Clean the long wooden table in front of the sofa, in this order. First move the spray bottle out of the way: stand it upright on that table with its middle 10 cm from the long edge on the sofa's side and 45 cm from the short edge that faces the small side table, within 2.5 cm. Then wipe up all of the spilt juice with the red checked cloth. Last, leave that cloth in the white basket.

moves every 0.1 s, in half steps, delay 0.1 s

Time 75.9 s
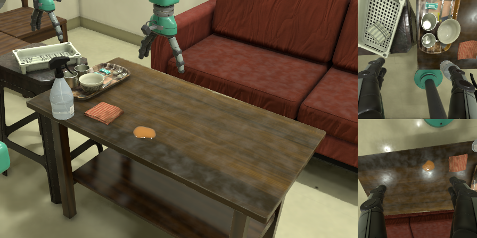C533 R496636540500600500421500561126t500425646i512574647m488574647e459539496 L385653628500600500579500439126t500575645i512426647m488426647e354548585

hold
R496504501499504501500
R488510505496508504500
R478518509491516508500
R468522512487522512500
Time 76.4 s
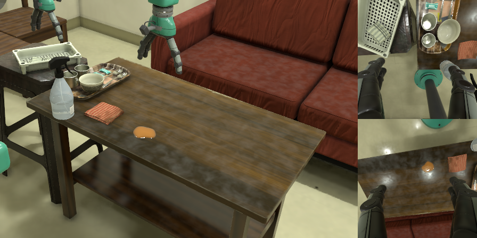C533 R494637541498600498424500564126t500425646i512574647m488574647e459539498 L385653628500600500579500439126t500575645i512426647m488426647e354548585

R461524513485526513500
R458526513485528516500
R457530515486530518500
R455532513485530519500
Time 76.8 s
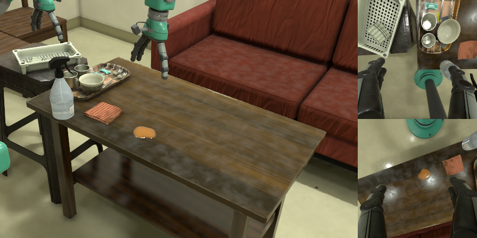C533 R486643543485598489438500578126t500425646i512574647m488574647e459544507 L385653628500600500579500439126t500575645i512426647m488426647e354548585

R457530515488528519500
R455530513489528521500
R457530515489530521500
R457528515490530519500
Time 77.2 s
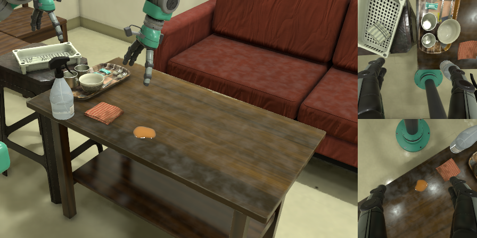C533 R476649546469594485456500590126t500425646i512574647m488574647e460553515 L385653628500600500579500439126t500575645i512426647m488426647e354548585

R455528513492530521500
R456528510493530522500
R456530510496528522500
R456530510496528522500
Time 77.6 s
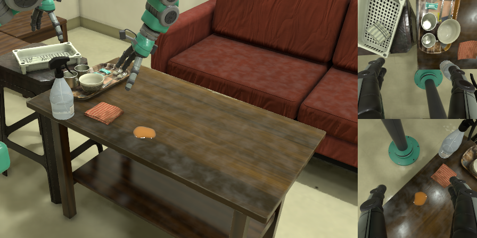C533 R466655549452587489477500597126t500425646i512574647m488574647e462562518 L385653628500600500579500439126t500575645i512426647m488426647e354548585

R458530510499530523500e521536484
R460532512499530523500e525534477
R460532512500530524500
R457532509502530523500
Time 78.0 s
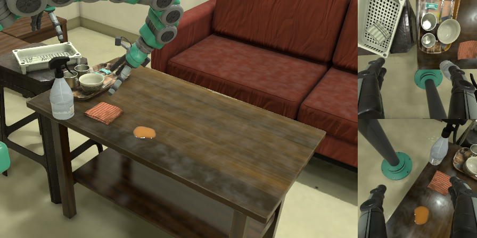C533 R457662552437577499499500600126t500425646i512574647m488574647e466570515 L385653628500600500579500439126t500575645i512426647m488426647e354548585

R457532509503530521500 L500500500
R460532512503530521500e524536460
R460532512504530523500e529534461
R460530509507530523500e528536453
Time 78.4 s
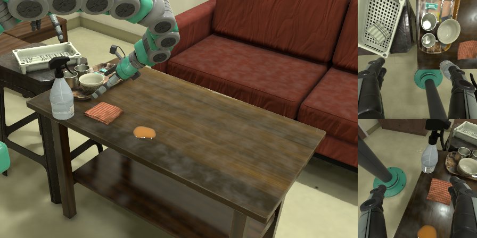C533 R447668555426566515521501598126t500425646i512574647m488574647e470578508 L385653627500600500579500439126t500575645i512426647m488426647e354548585

R458528508509530522500e525538450 L500500500
R458530508509530519500e523540450
R456530507510530520500e518546451
R457530509510530520500e516552451
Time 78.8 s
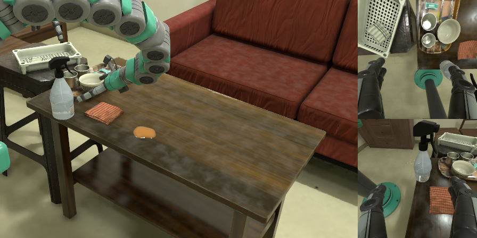C533 R438674558422552535541500591126t500425646i512574647m488574647e475586499 L385653628500600500579500439126t500575645i512426647m488426647e354548585

R460532509512530519500e511556452
R458530508512528516500e505558455
R466522507509524513500e501550462
R476514506508516509500e499536474
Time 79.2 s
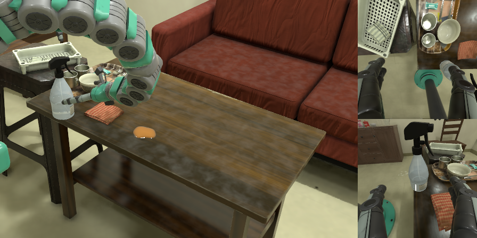C533 R429680560426538555559500580126t500425646i512574647m488574647e477598490 L385653628500600500579500439126t500575645i512426647m488426647e354548585

R486508502505508503500e501520486
hold
R499500501500502500500
hold
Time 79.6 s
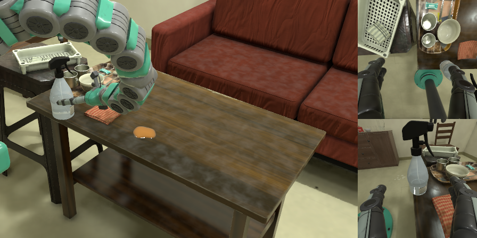C533 R426682561428534560564500577126t500425646i512574647m488574647e477603487 L385653628500600500579500439126t500575645i512426647m488426647e354548585

hold
R494506505
R482512513e497506527
R472516522e492510539
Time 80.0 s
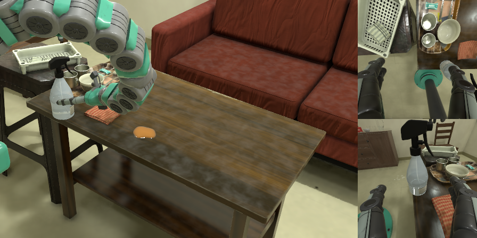C533 R425682562428534561564500577126t500425646i512574647m488574647e477603487 L385653628500600500579500439126t500575645i512426647m488426647e354548585

R466522531e486514550
R458526537500500500500e478518557
R452528540
R450528540
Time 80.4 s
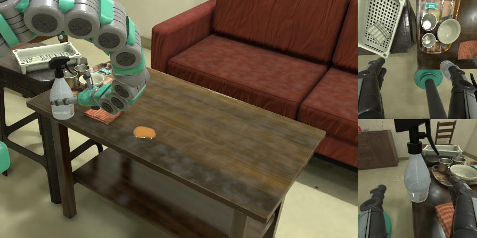C533 R417687569428534560564500577126t500425646i512574647m488574647e474606497 L385653628500600500579500439126t500575645i512426647m488426647e354548585

R451526538
R460522530
R470520521
R482514510
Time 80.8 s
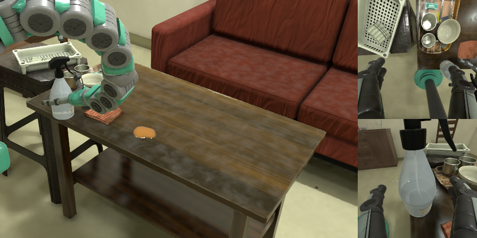C533 R408693576428534560564500577126t500425646i512574647m488574647e466611507 L385653628500600500579500439126t500575645i512426647m488426647e354548585

R493506504e499504511
hold
hold
hold
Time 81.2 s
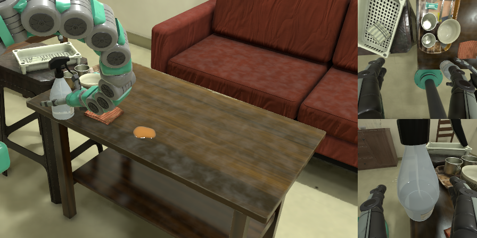C533 R406694577428534560564500577126t500425646i512574647m488574647e465613509 L385653628500600500579500439126t500575645i512426647m488426647e354548585

Rt500506500i500494500m500494500
Rt500512500i500488500m500488500
Rt500511500i500489500m500489500
Rt500509499i500490499m500490499
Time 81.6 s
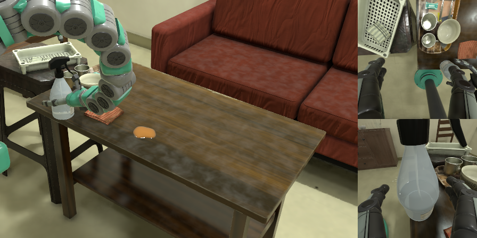C533 R406694577428534560564500577114t500434646i512564647m488564647e465612509 L385653628500600500579500439126t500575645i512426647m488426647e354548585

Rt500507500i500489500m500489500
Rt500506500i500489500m500489500
Rt500506500i500488500m500488500
Rt500507500i500489500m500489500
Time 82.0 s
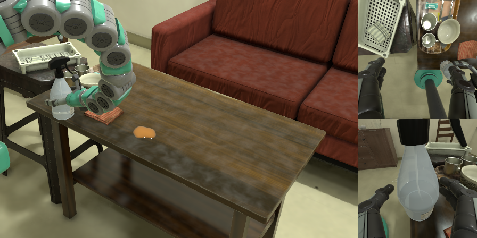C533 R406694577428534560564500577092t500443646i512552647m488552647e465612509 L385653628500600500579500439126t500575645i512426647m488426647e354548585

Rt500507500i500489500m500489500
Rt500508500i500490500m500501500
Rt500505500i500495500
Ri500496499m500494499
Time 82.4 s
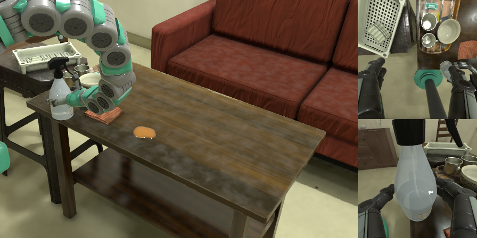C533 R406694577428534560564500577077t500449646i512542647m488544647e465612509 L385653628500600500579500439126t500575645i512426647m488426647e354548585

Rt500518499i500485498m500482498
Rt500530496i500476496m500474496
R500488500t500533495i500475495m500475496
R501468501t500536493i500472494m500472495
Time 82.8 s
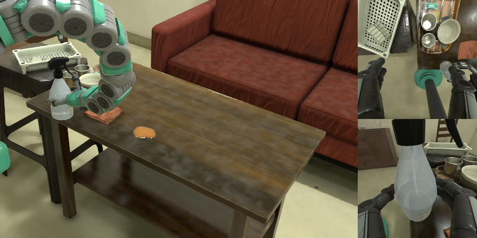C533 R406694577428534560564500577074t500450645i512540646m488542646e465612509 L385653628500600500579500439126t500575645i512426647m488426647e354548585

R518450508500504500500
R540440518500512500500
R565452531500518500500t500535494i500472494
R584476540500524500500
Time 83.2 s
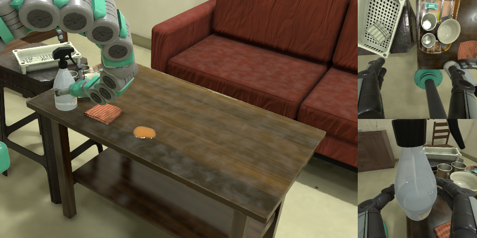C533 R412683580432535565569500573073t500451645i512540646m488542646e467605505 L385653628500600500579500439126t500575645i512426647m488426647e354548585

R595492544501528501500e515498492
R603498540501532501500e516502494
R603500537500532500500e512504492
R600500540500532500500e507504496
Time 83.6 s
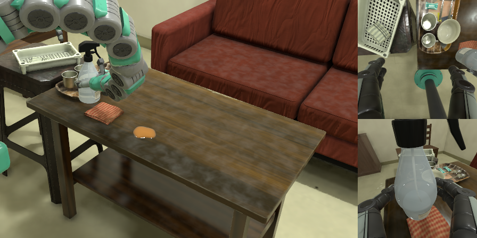C533 R433681589446534577582500557073t500451645i512540646m488542646e470603503 L385653628500600500579500439126t500575645i512426647m488426647e354548585

R600500540500532500500e507502505
R598500538500532497500e504502507
R597498540500532497500
R594500542500532500500
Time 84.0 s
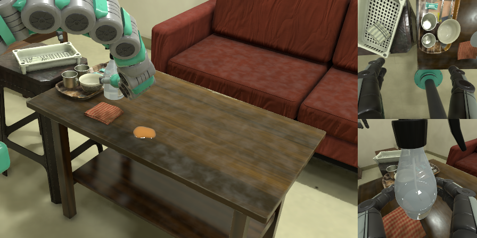C533 R455681598464534587592500538073t500451645i512540646m488542646e472603504 L385653628500600500579500439126t500575645i512426647m488426647e354548585

R594502545500532500500e494510527
R595504546501532499500e492510534
R597506542500532500500
R600504540500532500500 L500500500
